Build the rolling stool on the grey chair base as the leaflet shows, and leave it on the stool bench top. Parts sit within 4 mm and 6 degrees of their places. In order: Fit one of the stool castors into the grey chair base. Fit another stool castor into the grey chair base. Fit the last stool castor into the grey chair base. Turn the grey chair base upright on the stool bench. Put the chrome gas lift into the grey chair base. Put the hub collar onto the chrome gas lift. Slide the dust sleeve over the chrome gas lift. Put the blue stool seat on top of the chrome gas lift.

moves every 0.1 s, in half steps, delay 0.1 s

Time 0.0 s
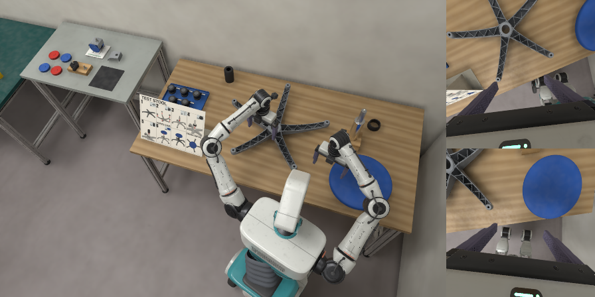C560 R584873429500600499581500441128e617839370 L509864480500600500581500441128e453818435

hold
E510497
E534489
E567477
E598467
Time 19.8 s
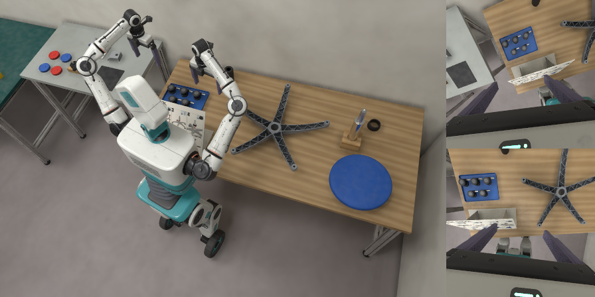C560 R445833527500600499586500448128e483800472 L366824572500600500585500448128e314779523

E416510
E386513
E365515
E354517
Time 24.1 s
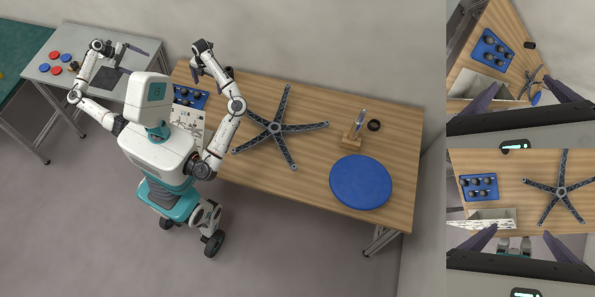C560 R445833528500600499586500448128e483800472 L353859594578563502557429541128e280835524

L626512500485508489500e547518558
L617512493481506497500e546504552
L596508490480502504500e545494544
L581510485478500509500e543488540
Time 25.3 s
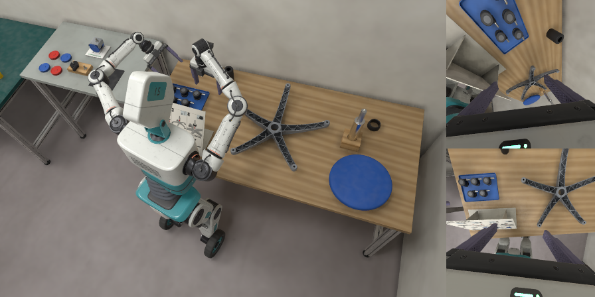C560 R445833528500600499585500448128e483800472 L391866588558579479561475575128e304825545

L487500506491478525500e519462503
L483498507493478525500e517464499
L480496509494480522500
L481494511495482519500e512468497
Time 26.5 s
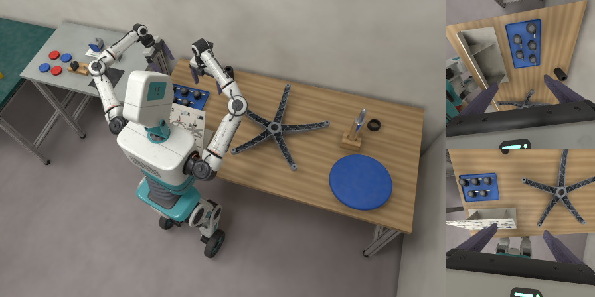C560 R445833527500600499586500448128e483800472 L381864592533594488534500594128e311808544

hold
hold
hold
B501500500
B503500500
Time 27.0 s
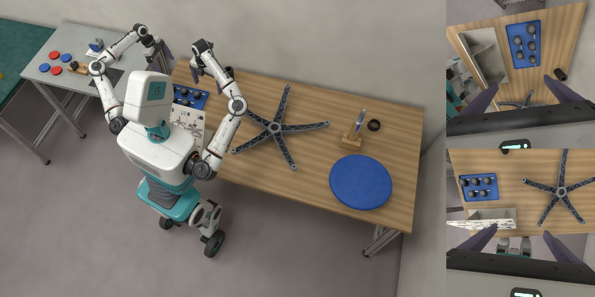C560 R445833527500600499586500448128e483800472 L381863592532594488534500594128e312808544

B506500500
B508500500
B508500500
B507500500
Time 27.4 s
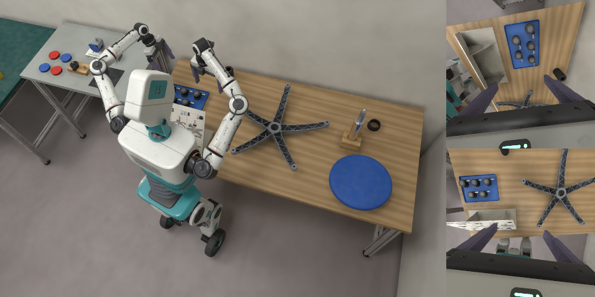C560 R447833530500600499586500448128e485800475 L383864595532594488534500594128e313808547

L499500498
hold
hold
hold
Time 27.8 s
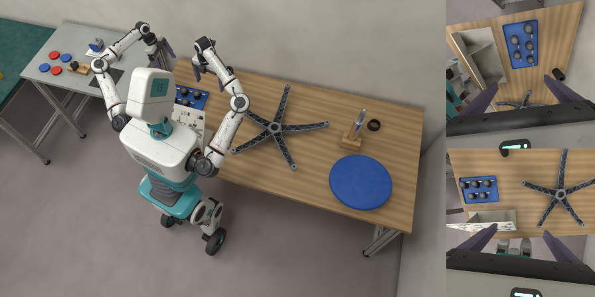C560 R448833531500600499585500448128e485800476 L384864596532594488534500594128e314808547

hold
hold
hold
hold
hold
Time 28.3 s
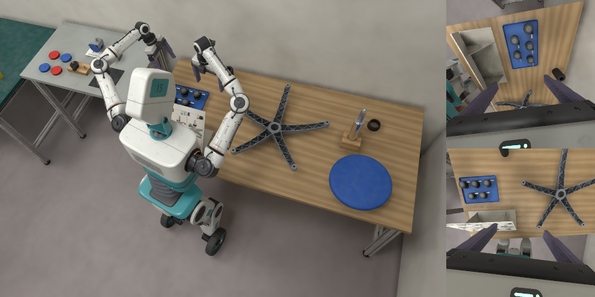C560 R448833531500600499586500448128e485800476 L383864596532594488534500594128e314808547

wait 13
L499506503503502501500
L498514510508506503500
L494524516513512505500
L492532521518518507500
L490540528522524510500
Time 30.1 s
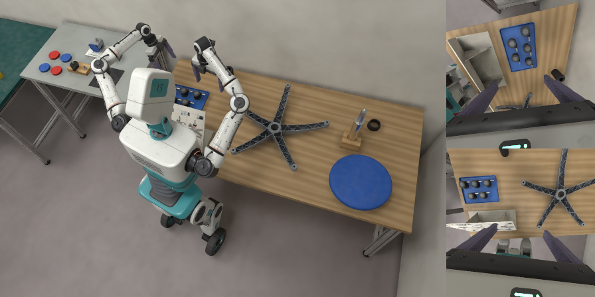C560 R448833531500600499586500448128e485800476 L383867598529595492538496592128e314808548

L487546532527530512500
L489552535532536514500e498504501
L489552540536544517500
L494552542539552520500
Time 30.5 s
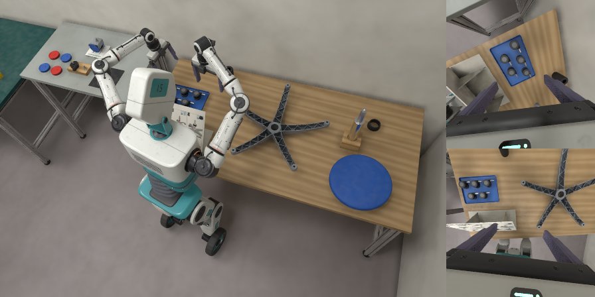C560 R448833531500600499586500448128e485800476 L380877605520598506559483579128e313810548

L498554542540560522500
L506554539543570525500e499508503
L516550532544578527500
L531542526544586527500
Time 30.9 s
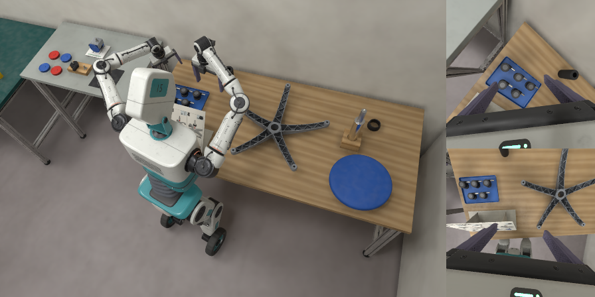C560 R447833531500600499586500448128e485800476 L380891615512594533594478528128e314813549

L542530528549590527500e499512503
L557506537555592527500
L568480543559592525500
L576468539564594527500
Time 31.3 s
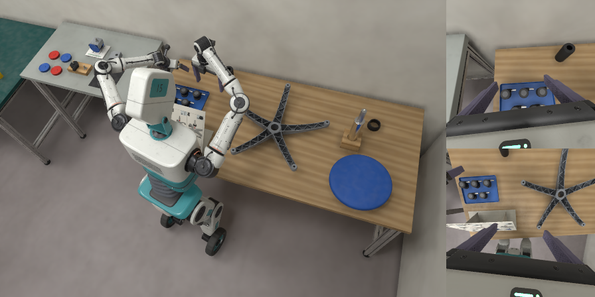C560 R448833531500600499585500448128e485800476 L391894623525580555590502456128e314816550

L584462523567596530500
L589458503570596531500
L590446492576596530500
L584434488582592530500
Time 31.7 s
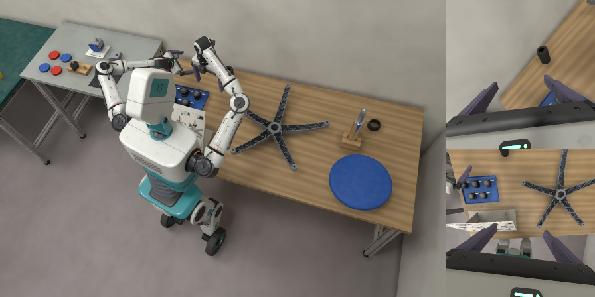C560 R448833531500600499586500448128e485800476 L410885627554557562533553422128e314817550

L571430483587588530500
L557438471588588532500
L544456455587586535500
L527480445586582537500
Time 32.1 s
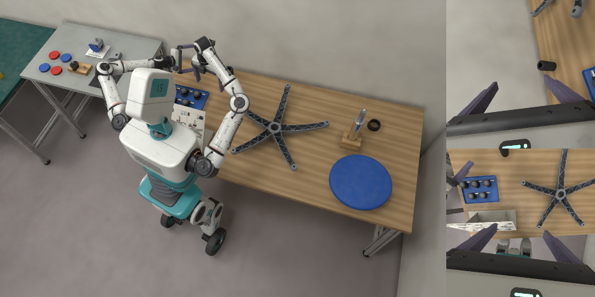C560 R447833531500600499586500448128e485800476 L424872622578539548478590462128e313818550

L509506440584580538500
L492528440577578539500
L475544446571576539500
L457556451566574542500
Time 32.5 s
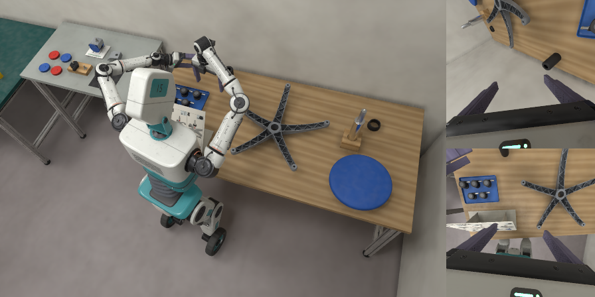C560 R447833531500600499586500448128e485800476 L427874607588545517454572551128e312821550

L441562460559570540500
L431562471550566540500
L421562479543560540500e501504502
L418558487538556538500
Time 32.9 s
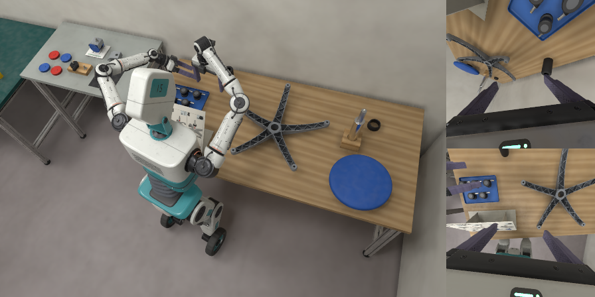C560 R447833531500600499586500448128e485800476 L415886599577564499474533591128e312821550

L416552492530552535500
L416544497523546534500e501504502
L422536501518540532500
L429528502514534527500
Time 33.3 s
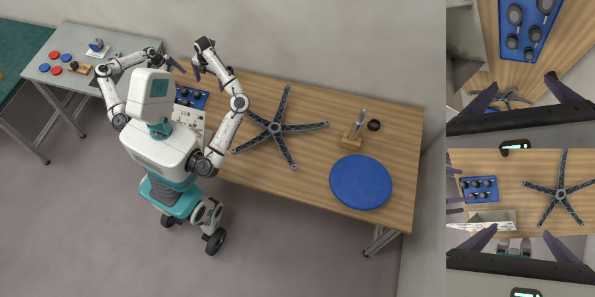C560 R448833531500600499586500448128e485800476 L394899597551585490511505599128e311822550

L440522502512528523500
L451516503508520518500e500504500
L464510502506514513500
L477506501504510509500
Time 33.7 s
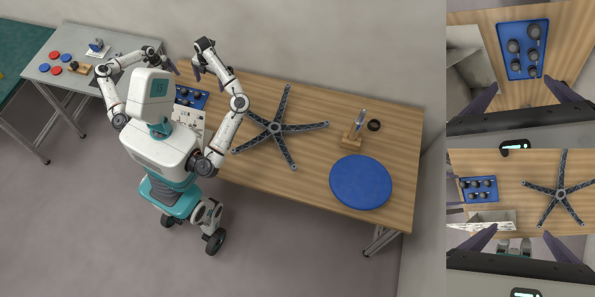C560 R448833531500600499585500448128e485800476 L382904598537592489529500596128e311822550

L489502500
hold
L500502500498500501500
hold
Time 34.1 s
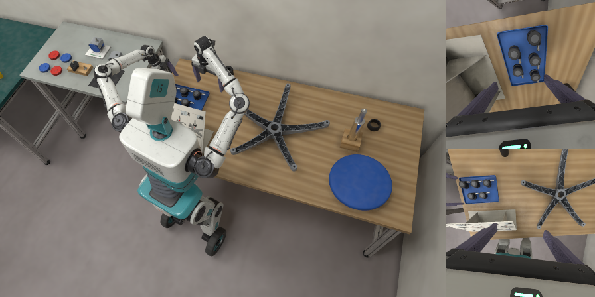C560 R448833531500600499586500448128e485800476 L379904598532594489533500594128e310822550

hold
R501506497500500500460 L500500500500500500460
R507514495498502501460e513496490 L500502500500500500460e496508500
R515530489497504503460e526494480 L502504499500500500460
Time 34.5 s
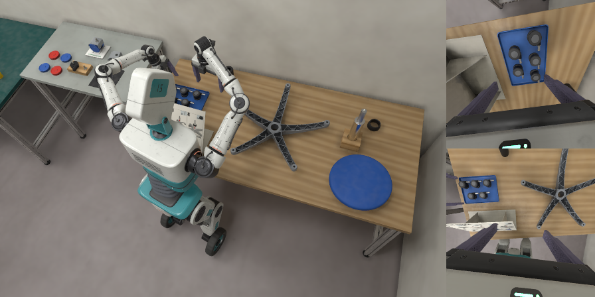C560 R448834531500600499586500448128e486800476 L379905598532594488533500594128e311822550

R523548483497506503460e539498470 L504506498
R529564477495508504473e545502463 L506508498500500500464e498510501
R530572474494510507500 L506514498
R530574474492510508500e547532473 L505520496
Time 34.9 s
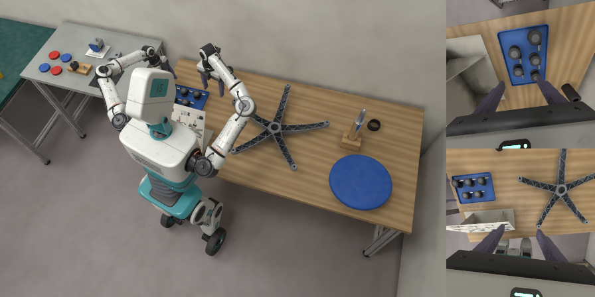C560 R452844527498600497583500444088e493800470 L379906598532594488534500594088e311824550

R533576475492510508500 L508522494
R533578475493510505500 L510530493
R533578475493510505500 L510534493
R531576476493510505500 L510536493
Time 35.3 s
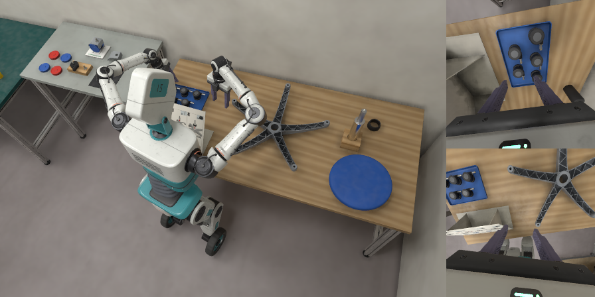C560 R459861521492599492578501438070e503808464 L381911596532594488533501594074e312827551

R530572474493510505500 L509536492
R532574473493510505500e530536470 L509534492
R533576475494510507500 L508532492
R530576474494510507500 L508534494
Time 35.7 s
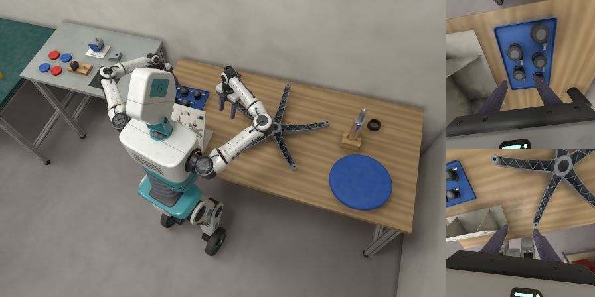C560 R466878516487598488573501432070e511818458 L383919595532594488533501594074e313829552

R530574474493510505500 L510534493
R533574475493510505500 L511532491
R535576474494510507500 L511532491
R537576473493510505500 L509530492e511504504
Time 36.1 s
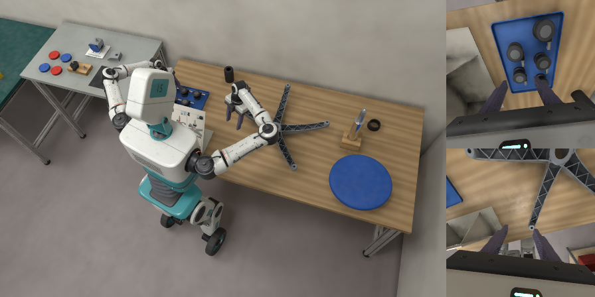C560 R473895510481597485568501426070e516827452 L385926593532594488534501594074e315832553

R535576474493510505500 L507526495
R533578475495510504500 L505522496
R531578476495508504500 L505516496
R528566479495508504500 L503508497
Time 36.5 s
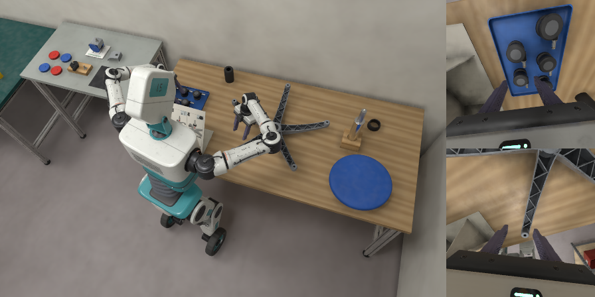C560 R481914504475595481561500421070e519838445 L387933591532594488533501594074e318834554

R524554481495508504500 L501506497
R517534488
R509516496500502500500
hold
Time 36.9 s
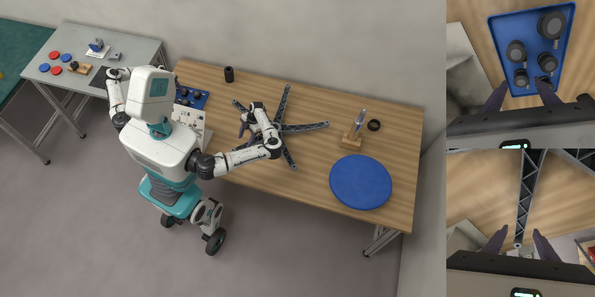C560 R486924500472594480558500418070e520842443 L387934591532594488533501594074e318835554

R500502500500500500500
hold
hold
R499500498 L502502499
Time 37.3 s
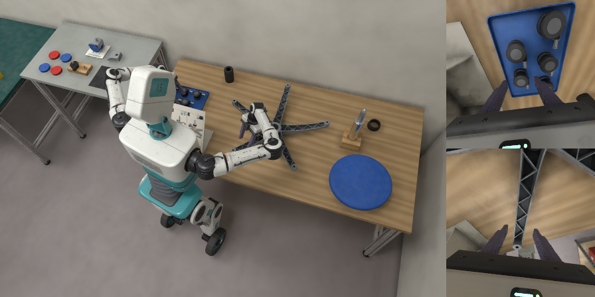C560 R486925500472594480557500418070e520842443 L387934591532594488533501594074e318835554

R497504499 L504504498
R497516497 L506514498
R494528496 L508524499
R489536496 L512532497
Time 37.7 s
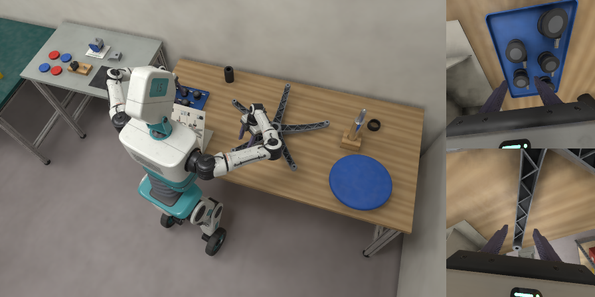C560 R485928500472594480558500418070e520844443 L389937590532594488534501594074e320836555

R487540495 L514536496
R486542493 L514538496
R488542492500502500500 L512538497503500501500
R489536494 L511534495
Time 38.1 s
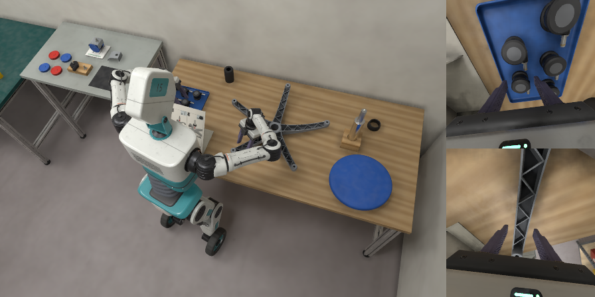C560 R483936498472594480557500418070e519847443 L391944590532594488534501594074e323840555

R491528495 L510528498
R494518496 L506516499
L504506498
R500502500 L500502500
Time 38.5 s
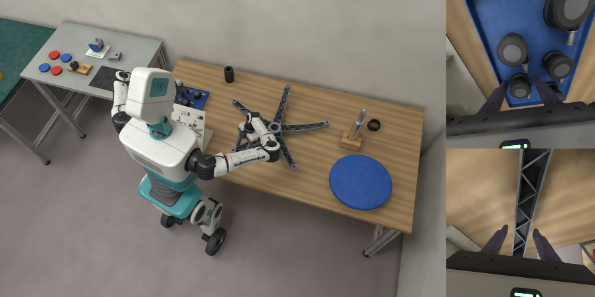C560 R481941497471594480557500418070e518850444 L393949589532594489534500594074e326843556

hold
hold
hold
R500500500500500500460 L500498500500498500460
R500500500500500500460 L500498500500500500460
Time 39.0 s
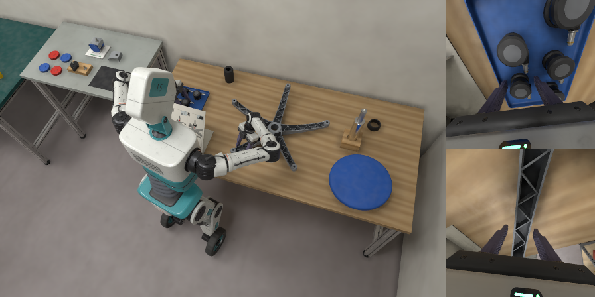C560 R481942497471594480557500418070e518850444 L393949589532594489533500594074e326843556

R500500500500500500460 L500500500500500500460
hold
hold
R500500500500500500460 L500500500500500500460
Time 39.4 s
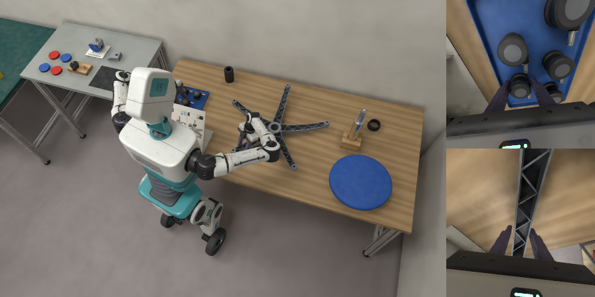C560 R481942497471594480557500418037e518850444 L393949589532594489533500594049e326843556

R500500500500500500490 L500500500500500500490
R500500500500500500490 L500500500500500500490
R500500500500500500490 L500500500500500500490
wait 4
L501492502
R499500503 L503480501
R496500506500502500500 L502452499
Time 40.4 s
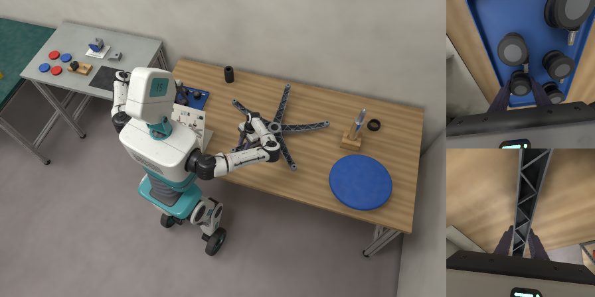C560 R481942497471594480557500418038e518850444 L393948589532594489533500594049e325842556

R493500509500506500500 L499428498e477454497
R489500515500508500500 L497416499
R487498521500512500500e496496515 L499416498
R485498526500514500500 L503424497496496500500
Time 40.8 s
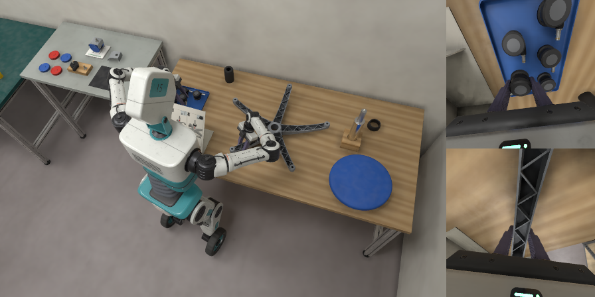C560 R479942500470594482552500415038e517850446 L393932589532594489533499594049e320832555

R485500530500516500500 L506438493491488499500
R484498533500516500500 L513462490487480501500
R484498535500518500500 L519482488483474501500
R484498535500518500500 L522492486480470500500
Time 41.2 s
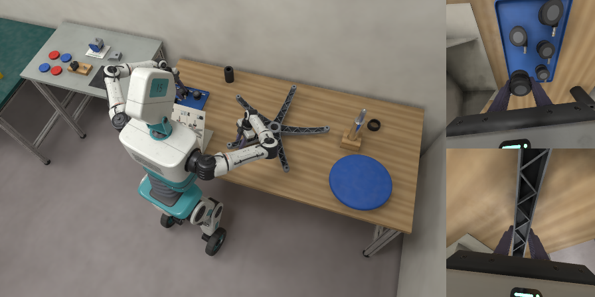C560 R476941506468594485543500410038e516851449 L395921588533594487524505597049e319829554

R484498535500518500500 L520492487480468500500
R487498536500520500500 L520492487481468502500
R490498533500520500500 L523492488481470502500e514492503
R492498532500520500500 L523492488481470502500
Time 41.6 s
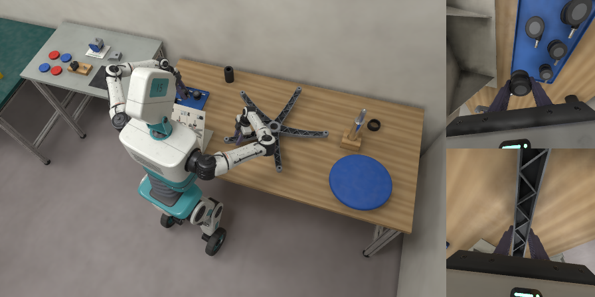C560 R473941514467594489531500405038e513852453 L400919585536591481501520598049e321829555

R493498534500520500500 L523490488481470502500
R493498534500522500500e490494517 L521490489479470502500
R493500535500522500500 L520492487479468502500
R495498535500522500500 L522492486480470504500
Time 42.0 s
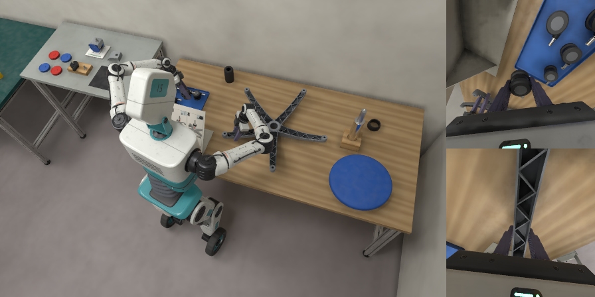C560 R470941522465593493518500402038e511853457 L405917582539589476478534591049e324828556

R499496533500522500500 L522490486480470504500
R501494532499522503500 L523488488480470504500
R503492532499522503500 L521490489479470502500
R505488533500522504500 L521490489477472503500
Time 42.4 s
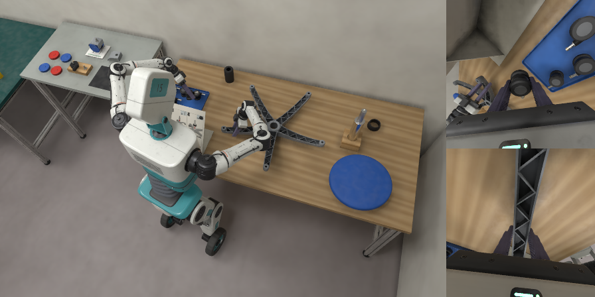C560 R469940531463593499504500400038e507854462 L411915579543586472454548575049e327827556

R506484534500524504500 L521490489478472505500
R508486534500524504500 L523490488478472505500
R509486531500522504500 L524490490478472505500
R510486528500522504500 L524490490476472506500
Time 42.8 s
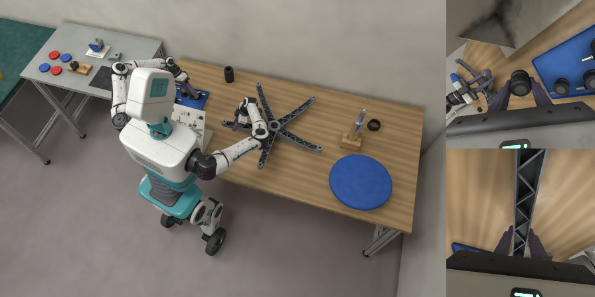C560 R470938538460591504492501400038e506854464 L415913577546582468439556556049e329827557

R512486528498522505500 L524490490476472506500
R513486529498522505500 L522492491477472508500
R515486530498522505500 L522492491477472508500
R517486530501524506500 L524490490476472506500e504508500
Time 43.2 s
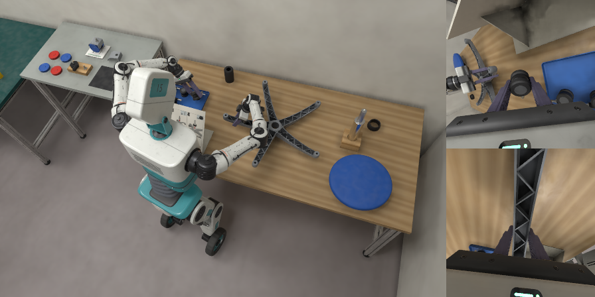C560 R472934546457590510478501402038e504854466 L421911575550578463425561527049e333828557

R517488530501524506500e498494505 L524490490476472506500
R518488527500522504500 L522490491477474508500
R519488524500522504500 L522490491477474508500
R518490523500520504500 L522492491477476508500
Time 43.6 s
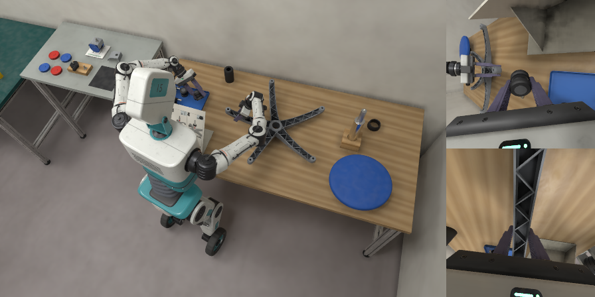C560 R475932552455588517467501406038e503853468 L426909574554575461420559503049e334828558

R516492522499518503500 L523490492477476508500
R513494514499514503500 L522490491475474508500
R510494509499510503500 L522492491475474507500
R508496503498508501500 L524492490475476507500
